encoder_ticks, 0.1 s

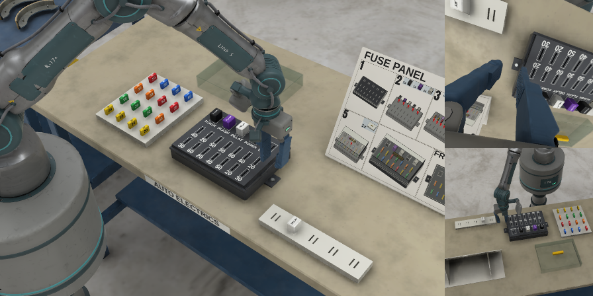R joints 50 46 95 2 39 -41, 410 -445 107, 0 2 -100, 18 98 2, 32. Torso joints 305. Base. Camera -553 -984 1221, 59 41 -70, 50 -86 -8
2616,2571,3132,2065,2496,1584,32,305,0,0,2048

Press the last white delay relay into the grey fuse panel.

2672,2581,3112,2046,2506,1544,32,305,0,0,2048
